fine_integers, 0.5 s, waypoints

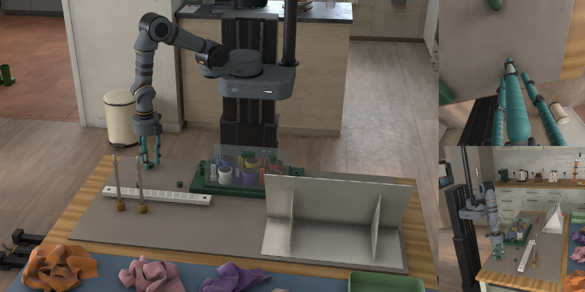R 403 -318 34, 0 0 -100, 51 -86 0, 48. Base. Camera 2207 321 1141, -86 -17 -48, -19 98 -2
40257,-31804,3408,-30304,-8281,36,4767,0,0,0

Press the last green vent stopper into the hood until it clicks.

40295,-31817,3146,-30344,-8306,-70,4766,-1,-18,-2
